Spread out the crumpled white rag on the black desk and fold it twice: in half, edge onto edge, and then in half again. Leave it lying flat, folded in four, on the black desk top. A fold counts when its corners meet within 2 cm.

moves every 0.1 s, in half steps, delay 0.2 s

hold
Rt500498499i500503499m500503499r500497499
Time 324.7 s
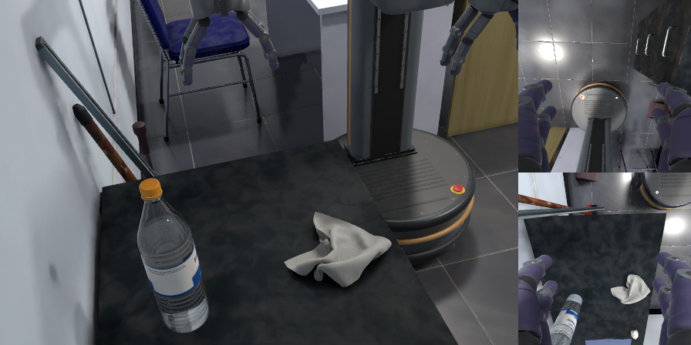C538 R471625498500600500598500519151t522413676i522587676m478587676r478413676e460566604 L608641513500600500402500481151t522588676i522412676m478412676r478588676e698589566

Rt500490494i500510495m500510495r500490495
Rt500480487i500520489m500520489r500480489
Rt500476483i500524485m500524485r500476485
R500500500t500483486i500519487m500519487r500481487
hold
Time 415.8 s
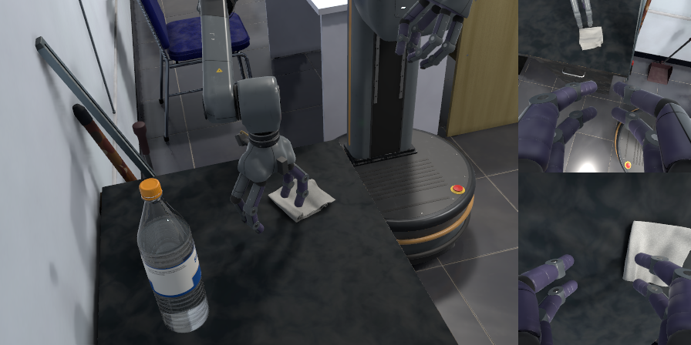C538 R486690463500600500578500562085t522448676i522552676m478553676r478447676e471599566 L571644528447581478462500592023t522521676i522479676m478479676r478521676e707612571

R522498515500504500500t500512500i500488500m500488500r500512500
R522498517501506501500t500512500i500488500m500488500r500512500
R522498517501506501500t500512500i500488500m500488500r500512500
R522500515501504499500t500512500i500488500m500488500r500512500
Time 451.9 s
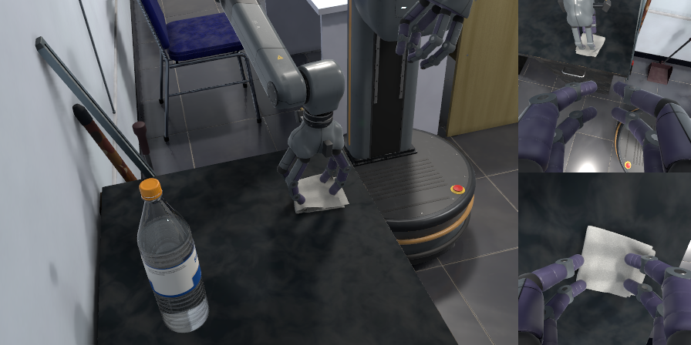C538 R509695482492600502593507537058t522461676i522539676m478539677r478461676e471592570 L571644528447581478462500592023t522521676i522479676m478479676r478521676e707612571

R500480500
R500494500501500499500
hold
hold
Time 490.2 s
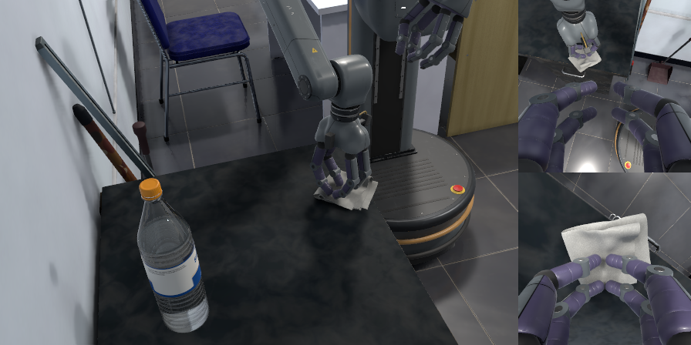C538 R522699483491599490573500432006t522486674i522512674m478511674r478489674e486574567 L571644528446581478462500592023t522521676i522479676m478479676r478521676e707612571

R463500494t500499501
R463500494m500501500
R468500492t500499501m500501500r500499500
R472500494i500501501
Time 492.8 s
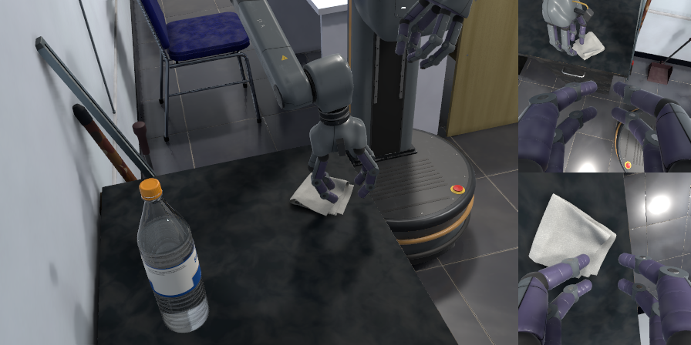C538 R526691474512599498599488511042t522469676i522530676m478530676r478469676e476588566 L571644528447581478462500592023t522521676i522479676m478479676r478521676e707612571

R500500500487398504500
R499500501489398503500e489522500
R500498500491426503500
R500500500496468501500
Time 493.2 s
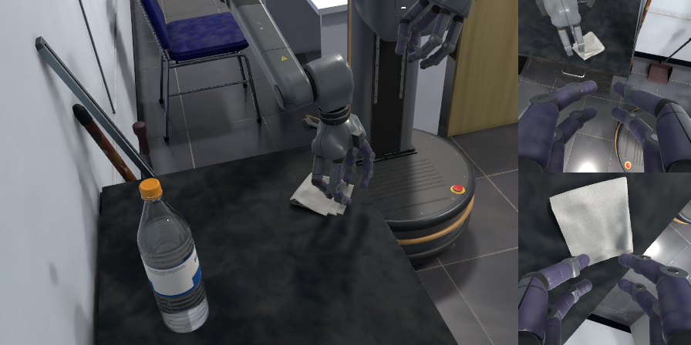C538 R526690474512599498553495584042t522469676i522530676m478530676r478469676e473594566 L571644528447581478462500592023t522521676i522479676m478479676r478521676e707612571

hold
hold
R501502501
R501516501501502499500
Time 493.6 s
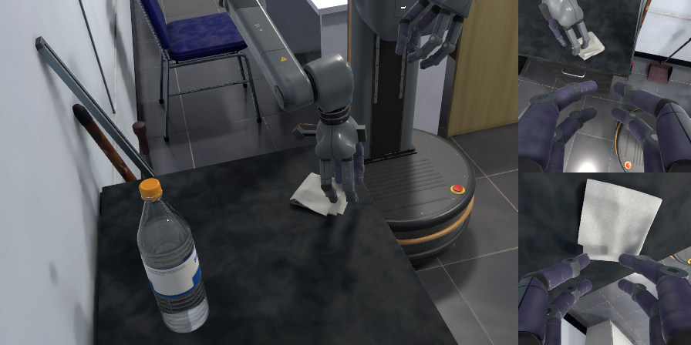C538 R526690474512599498532498595042t522469676i522530676m478530676r478469676e473594566 L571644528447581478462500592023t522521676i522479676m478479676r478521676e707612571

R501532501504504499500
R500532500
R501524499503500500500
R501516501500500500500
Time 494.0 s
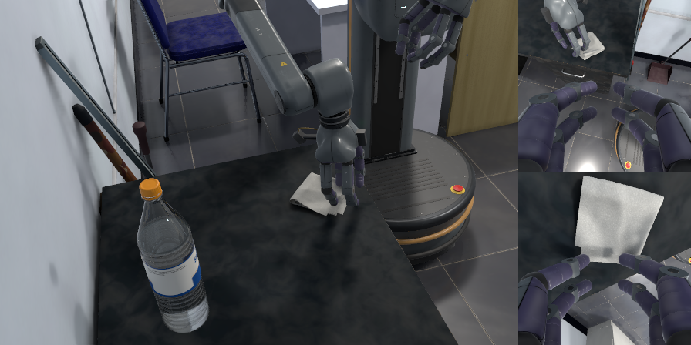C538 R526695474512599500533496594042t522469676i522530676m478530676r478469676e474596564 L571644528447581478462500592023t522521676i522479676m478479676r478521676e707612571

R501512501t500498500i500502500m500502500r500498500
R500506503497500500500
R501504504t500496500i500504500m500504500r500497500
R501504504t500496500
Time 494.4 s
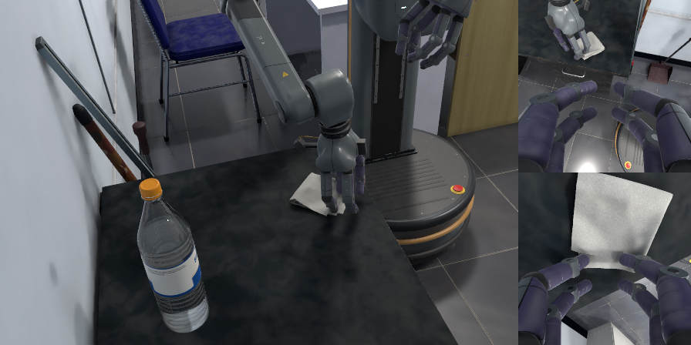C538 R526698474512599499534496594043t522469676i522531676m478531676r478469676e474596564 L571644528447581478462500592023t522521676i522479676m478479676r478521676e707612571

R501504504t500495500i500505500m500503499r500497499
R500504506t500494500i500505500m500503499r500497499
R500504506t500493501i500507501m500504500r500496500
R503504506500500500500t500494500i500508500
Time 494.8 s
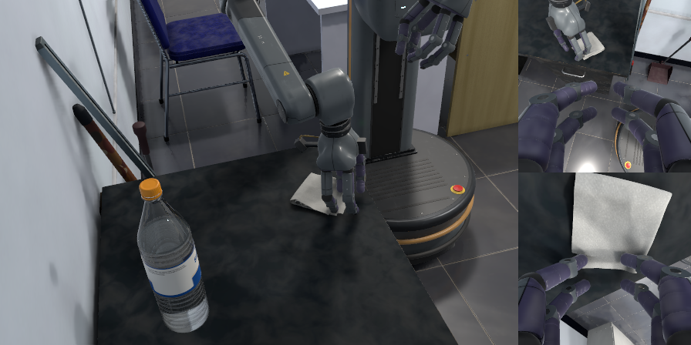C538 R527698475512599499533497594048t522466675i522533675m478535676r478466676e473596564 L571644528447581478462500592023t522521676i522479676m478479676r478521676e707612571

R501502504t499495500i500507500
Rt499496501i500506501m500501500
R500502503t500498501i500505501r500499500
Rt500503500i500496500m500494499r500505499
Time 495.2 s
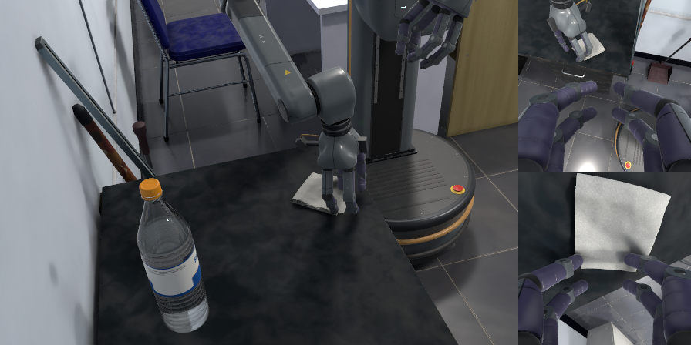C538 R527698475512599498533498594059t522460675i522538675m478538676r478463676e473596565 L571644528447581478462500592023t522521676i522479676m478479676r478521676e707612571

Rt501510498i500486498m500486497r500513497
Rt500515497i500478496m500479495r500521495
Rt500512497i500483496
Rt500507499i500492499m500493499r500508499
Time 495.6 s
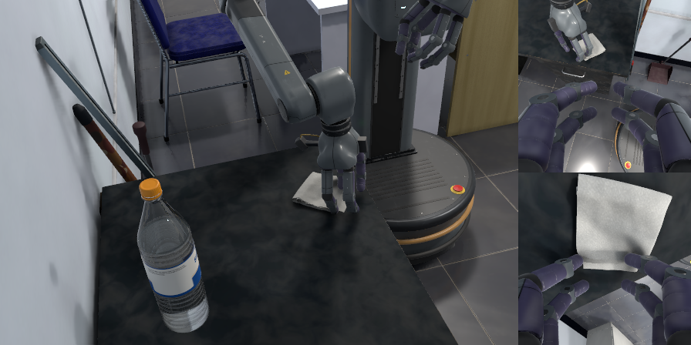C538 R527699476512599499533497594049t522464675i522532675m478529674r478471674e473596565 L571644528447581478462500592023t522521676i522479676m478479676r478521676e707612571

Rt500503501i500499501m500499502r500501502
Rt500500502i500502502m500503503r500497503
Ri500502502
Rt500500501
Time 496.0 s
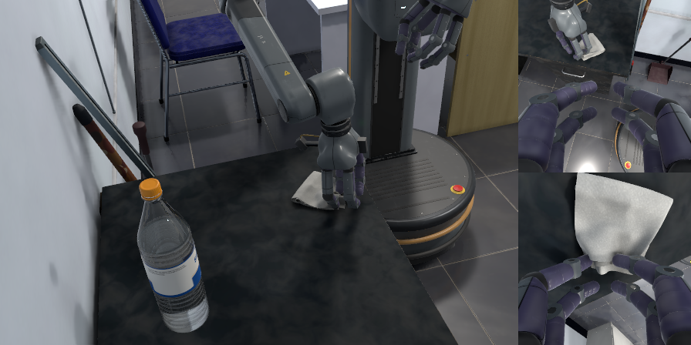C538 R527699476512599499533497594028t522474674i522521673m478519674r478481674e473596565 L571644528447581478462500592023t522521676i522479676m478479676r478521676e707612571

Ri500501501m500501501r500499501
Ri500501501
Rr500499501
hold
R500498500t500499500i500502500m500501500r500499500
R500492500t500495501i500507501m500507501r500493501
R500482500t500489501i500514501m500515501r500486501
R500466500t500488501i500515501m500517501r500483501
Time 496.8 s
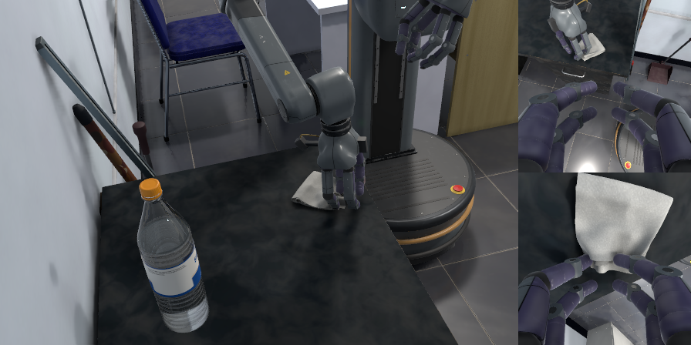C538 R527698476512599499533497594031t522473675i522523675m478522675r478478675e473596565 L571644528447581478462500592023t522521676i522479676m478479676r478521676e707612571

R493456507t500492500m500512500r500488500
R474456519i500506500e472506535
R455462532e458520549
R438476543
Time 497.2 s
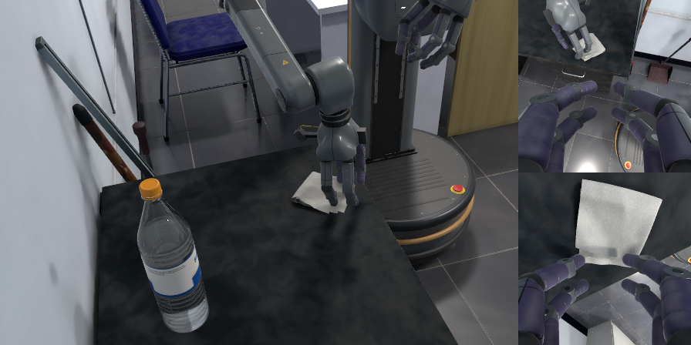C538 R526692476512599498533497594057t522462676i522537676m478538676r478463676e472594567 L571644528446581478462500592023t522521676i522479676m478479676r478521676e707612571

R434488544
R447498537
R464500526
R483502514
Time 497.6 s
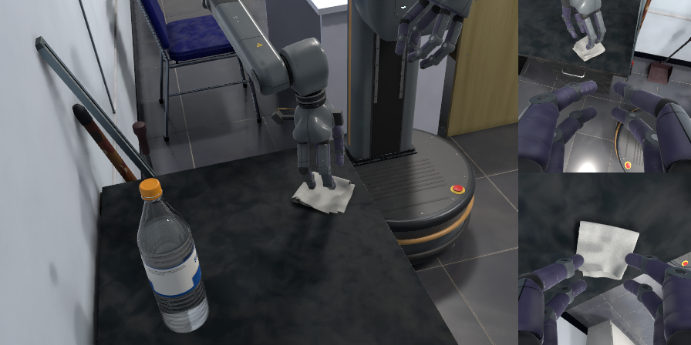C538 R513686486513599498534498594060t522461676i522540676m478540676r478461676e459605583 L571644528446581478462500592023t522521676i522479676m478479676r478521676e707612571

hold
R500500500
hold
R500500500503516500500t500495500i500504500m500505500r500495500e503488500
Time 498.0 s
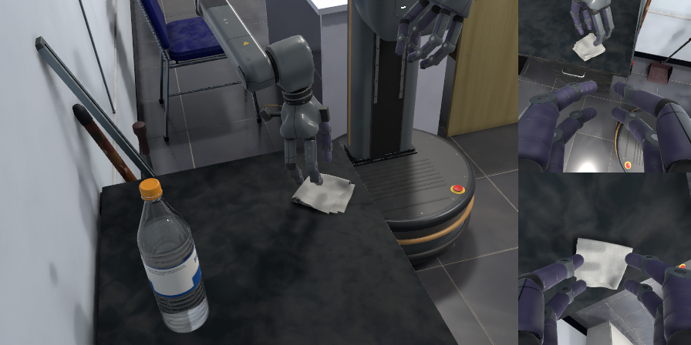C538 R510686488512599498533497594060t522461676i522540676m478540676r478461676e458607585 L571644528447581478462500592023t522521676i522479676m478479676r478521676e707612571

R501500501507556499500e514454497
R500498500510588499500i500504500
R500496500511600500500e513462499
R499502499510592496500
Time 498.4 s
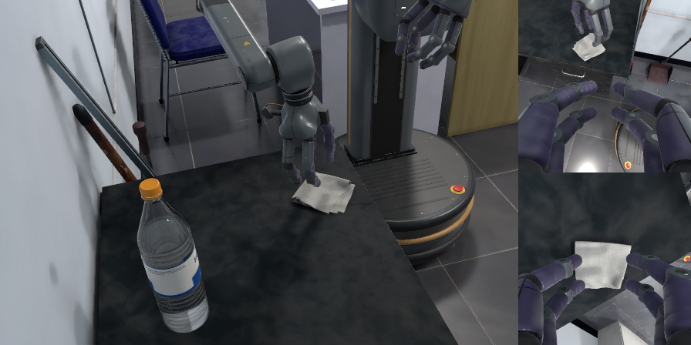C538 R510686488512599499559494581067t522456676i522543676m478543676r478457676e460600585 L571644528447582478462500592023t522521676i522479676m478479676r478521676e707612571

R492510489502562490500
R488516481493532484500
R486520480489520480500
R489520480489516483500
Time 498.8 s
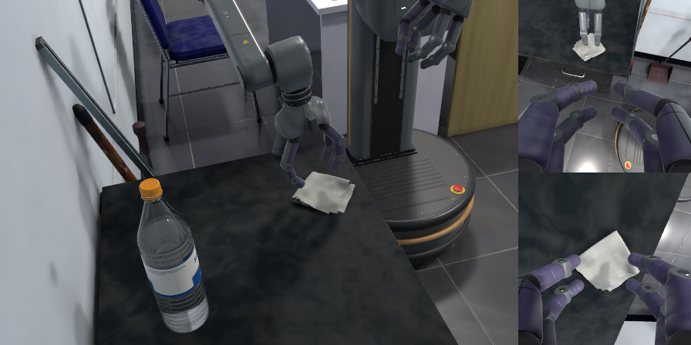C538 R509687487514599496592488538069t522456676i522544676m478544676r478456676e460598585 L571644528446581478462500592023t522521676i522479676m478479676r478521676e707612571

R499522484493508490500
R509520489
R511516492499500501500
R511510492
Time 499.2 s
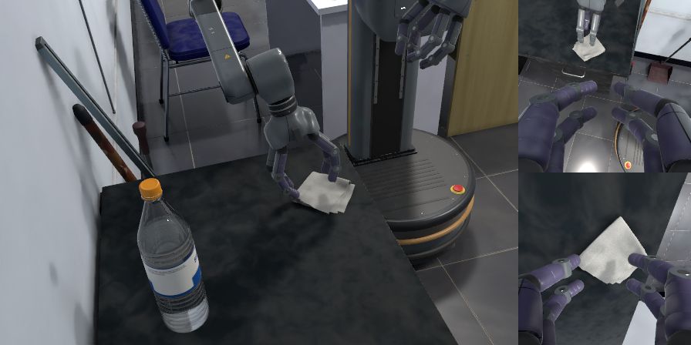C538 R508692482525596487594479528069t522456676i522544676m478544676r478456676e457608588 L571644528447581478462500592023t522521676i522479676m478479676r478521676e707612571

R513504493
R513500493
R513500490
R513500490
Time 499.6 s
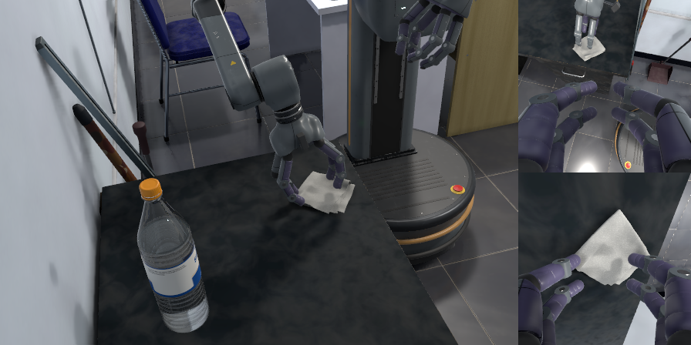C538 R511694480524596487594480528069t522456676i522544676m478544676r478456676e458605585 L571644528447581478462500592023t522521676i522479676m478479676r478521676e706612571

R509500495
hold
R500498500
hold
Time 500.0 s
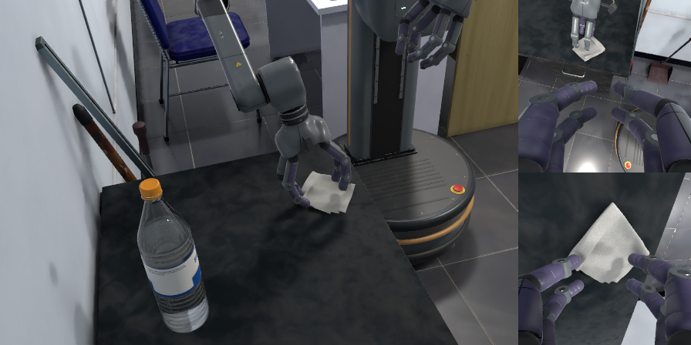C538 R513694479524596487594480528069t522456676i522544676m478544676r478456676e460603583 L571644528447581478462500592023t522521676i522479676m478479676r478521676e707612571

R501500501499500501500
R504508502497500511500
R506516503494500520500
R507516502494500523500
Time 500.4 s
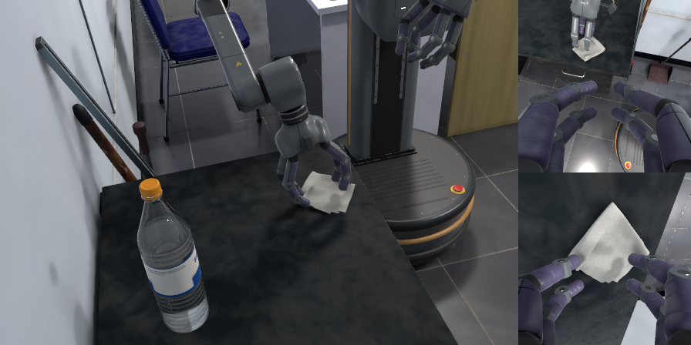C538 R513695479523596486594482528069t522456676i522544676m478544676r478456676e460602583 L571644528447581478462500592023t522521676i522479676m478479676r478521676e707612571

R506512500494500520500
R503506500495500513500
R501504501497500506500t500498500i500502500m500502500r500498500
R501502501t500497500
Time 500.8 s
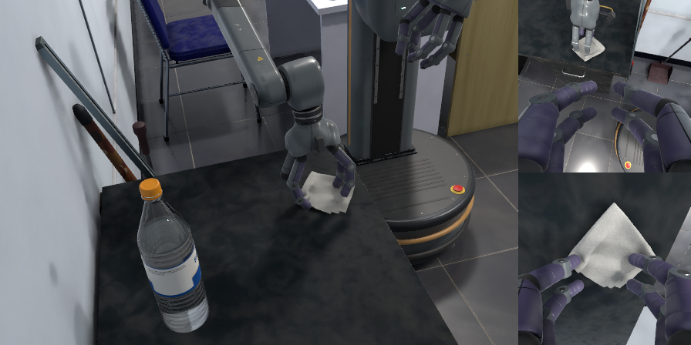C538 R513698479509598482596496529069t522456676i522544676m478544676r478456676e464595580 L571644528447581478462500592023t522521676i522479676m478479676r478521676e707612571

R504500502t500495500i500504500m500504500r500496500
R504500502i500505500
R504502502t500497500i500507500m500504500r500496500
R504500502i500507500
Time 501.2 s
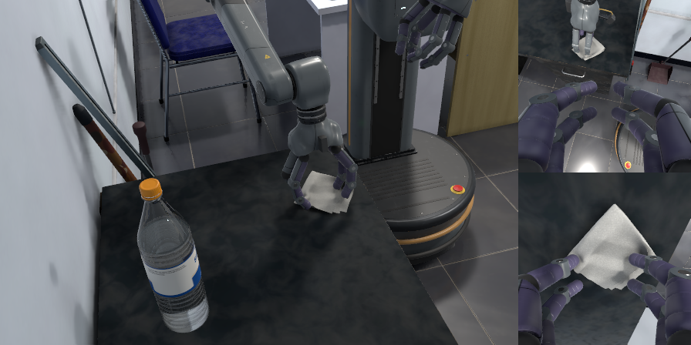C538 R514698479507598481596499529073t522453676i522545676m478546676r478454676e465594580 L571644528447581478462500592023t522521676i522479676m478479676r478521676e707612571

R504498502t500497500i500508500m500504500r500496500
R504492502
R503484500i500504500
R500474500i500499500
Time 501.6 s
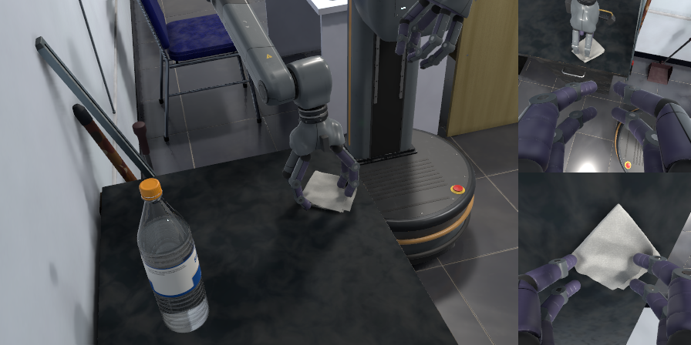C538 R515698480507598481596499529085t522449676i522554676m478551676r478449676e465593580 L571644528447581478462500592023t522521676i522479676m478479676r478521676e707612571

R499468501i500497500
R500468500
R501476501501500501500
R500488500
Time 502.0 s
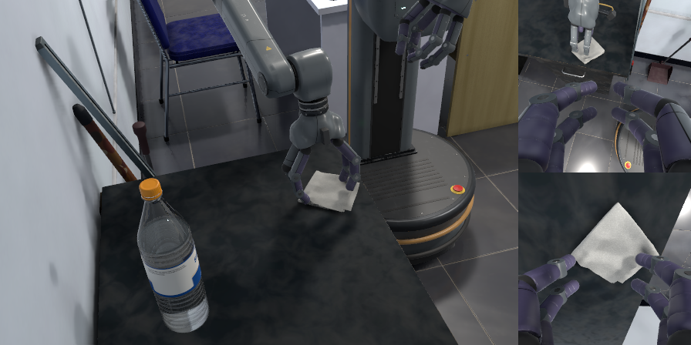C538 R515693480507598481596499529087t522448676i522554676m478552676r478448676e464592581 L571644528447581478462500592023t522521676i522479676m478479676r478521676e707612571

hold
hold
hold
R501500501503544492500t500505500i500495500m500495500r500505500e500496500
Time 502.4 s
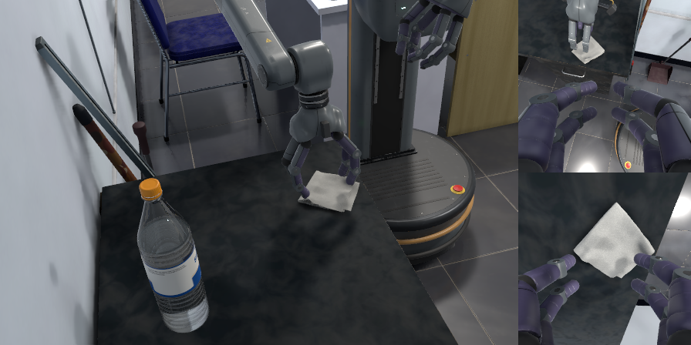C538 R515690480506598481596499529085t522448676i522553676m478552676r478448676e465591582 L571644528447581478462500592023t522521676i522479676m478479676r478521676e707612571

R501500499505582485500
R497504489506570497500t500505500i500495500m500495500r500505500
R496508479507544513500t500505500i500495500m500495500r500505500
R501510472507530519500i500495500m500496500r500504500
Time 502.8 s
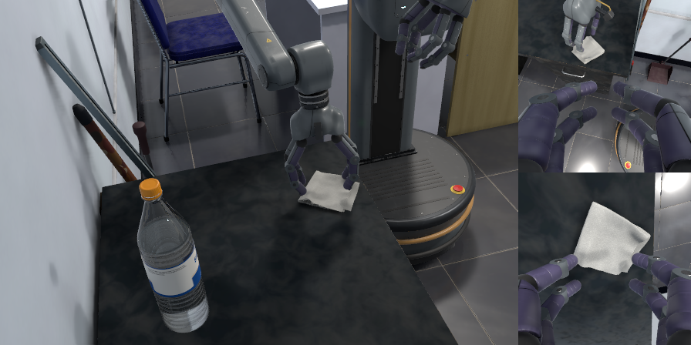C538 R514690479503598482599494486076t522453676i522548676m478547676r478453676e468587579 L571644528447582478462500592023t522521676i522479676m478479676r478521676e707612571

R501510472508526520500t500506499i500491499m500491499r500509499
R498510472508526520500t500501500i500498500m500498500r500502500
R498512472507526519500e558496445
R500508483504516510500
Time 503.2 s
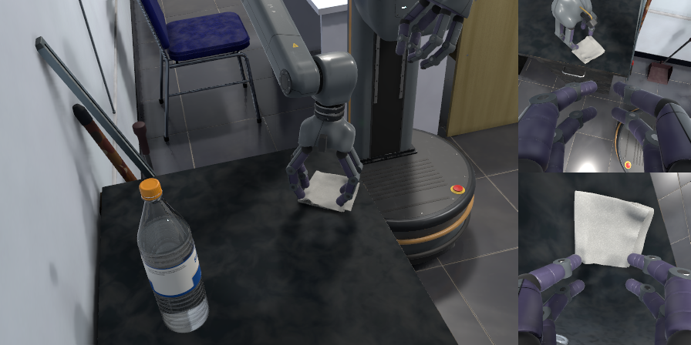C538 R513692473487599489594509467064t522458676i522542675m478541676r478459676e479580568 L571644528447582478462500592023t522521676i522479676m478479676r478521676e707612571

R500502494
R500496500499500501500r500499500
hold
R500500500
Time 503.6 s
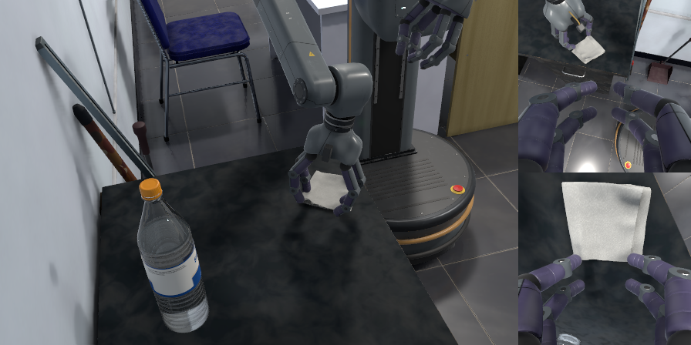C538 R513694471480598493589516458067t522457676i522543676m478542676r478458676e488580560 L571644528447582478462500592023t522521676i522479676m478479676r478521676e707612571

hold
hold
hold
R500500500
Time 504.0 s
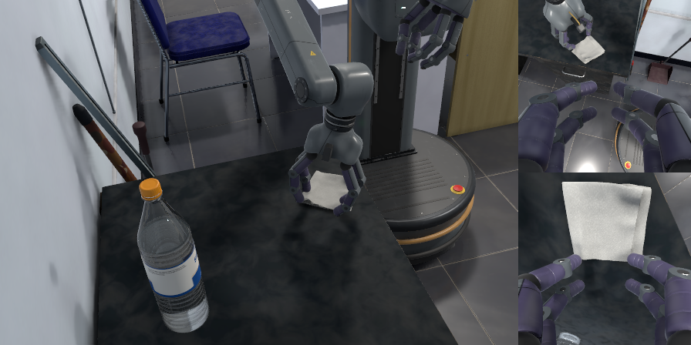C538 R513694470479598493589516458067t522457676i522543676m478542676r478457676e488580560 L571644528447581478462500592023t522521676i522479676m478479676r478521676e707612571

hold
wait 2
R499508501495500489500
R497518500489500477500
R494522503491500479500
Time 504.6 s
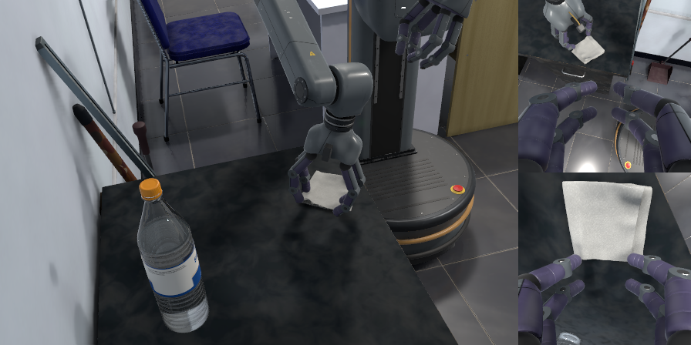C538 R513694470482598491590512458067t522457676i522543676m478543676r478457676e485581562 L572644528446581478462500592023t522521676i522479676m478479676r478521676e707612571

R496518504495500486500
R500512500497500491500
R503508500t500498500i500502500m500502500r500498500
R501506501499500499500t500498500
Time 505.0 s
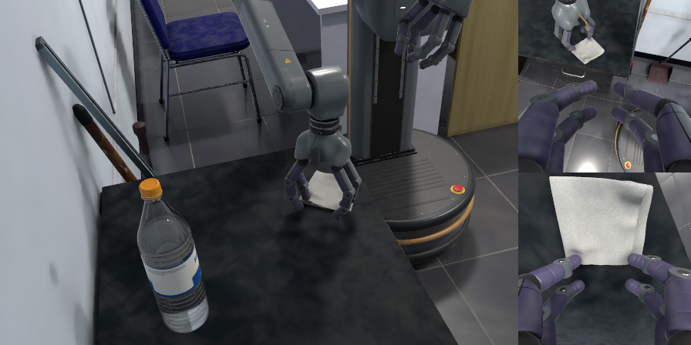C538 R513698470494599486591499458067t522457676i522543676m478543676r478457676e478586566 L571644528447581478462500592023t522521676i522479676m478479676r478521676e707612571

Rt500496500i500504500m500504500r500496500
hold
Rt500496500
hold
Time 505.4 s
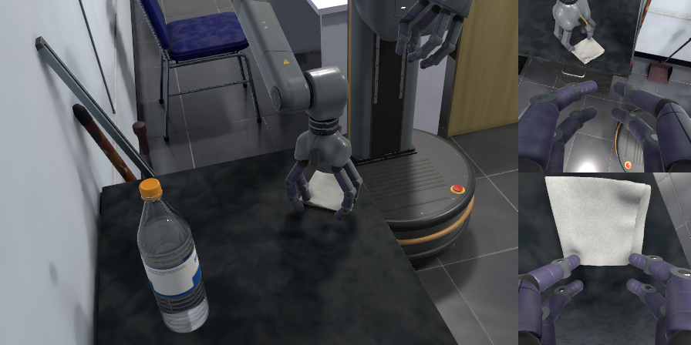C538 R513698470495599486591499458072t522455676i522546676m478546676r478454676e478586566 L571644528447581477462500592023t522521676i522479676m478479676r478521676e707612571

Rt501495500i500502500m500503500r500498500
Rt501495500
Rt501495500m500502500r500498500
Rt500496501
R499504501t500495501i500502500m500502500r500498500
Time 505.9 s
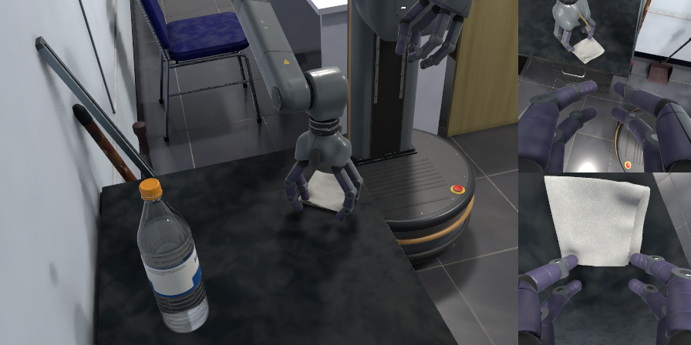C538 R513698470495599486591499458078t523451675i522548676m478548676r478452676e478586566 L571644528447581478462500592023t522521676i522479676m478479676r478521676e707612571

R499496501
R499488501
R499474501
R497460503t500502500
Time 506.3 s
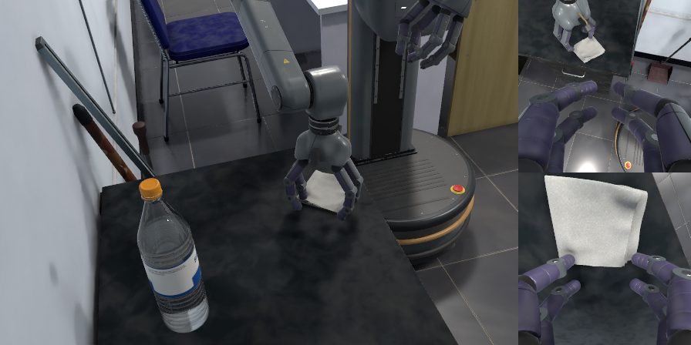C538 R513697470495599486591499458084t523446676i522550676m478550676r478450676e477585567 L571644528447581478462500592023t522521676i522479676m478479676r478521676e707612571

R481460515t500503500
R463470527
R453484532
R456492529e467516540
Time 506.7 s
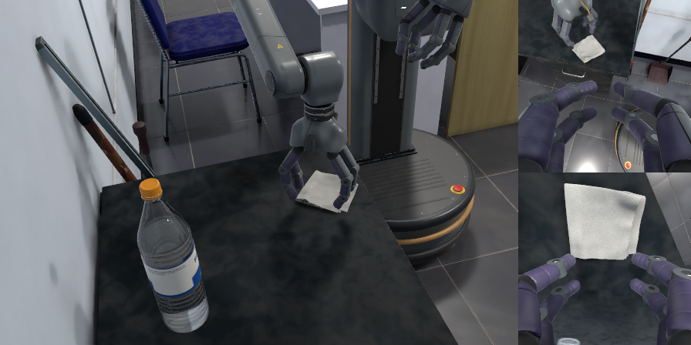C538 R509689474495599485591498458082t523449676i522550676m478550676r478450676e473584574 L572644528446581478462500592023t522521676i522479676m478479676r478521676e707612571

R476498518
R493500507
hold
hold
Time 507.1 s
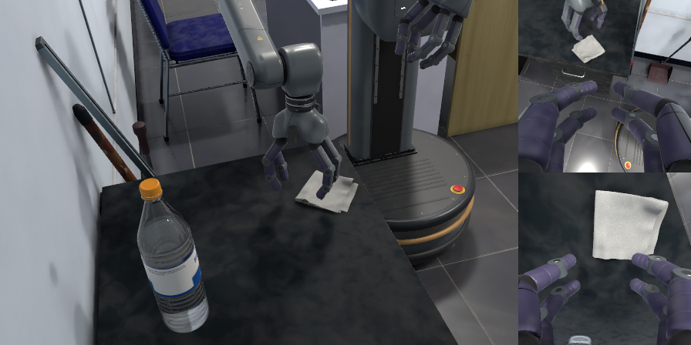C538 R503689478495599485591498458082t523449676i522550676m478550676r478450676e468586580 L571644528447581478462500592023t522521676i522479676m478479676r478521676e707612571

R514504486501500504500t500504500i500496500m500496500r500504500
R532510472501500507500t500505500i500495500m500495500r500505500
R542514468500500508500t500505500i500495500m500495500r500505500
R539514471500500508500t499500500i500499500m500499500r500501500
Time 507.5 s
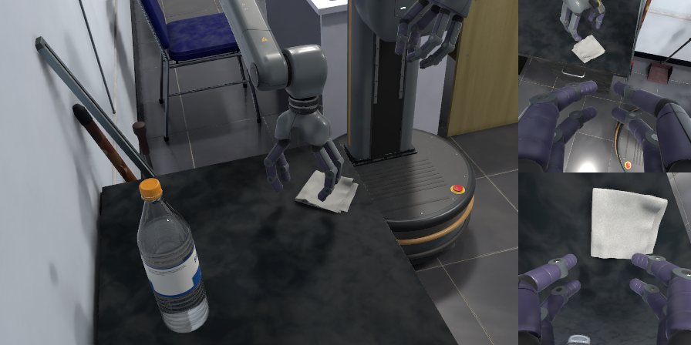C538 R506690475492599486591501458076t523452676i522547676m478547676r478453676e473584574 L571644528447582477462500592023t522521676i522479676m478479676r478521676e706612571

R523514484t500508499i500489499m500489499r500511499
R507516496t500503500i500498500m500498500r500502500
Rt500508499i500490499m500489499r500511499
Rt500499500i500503500m500503500r500497500
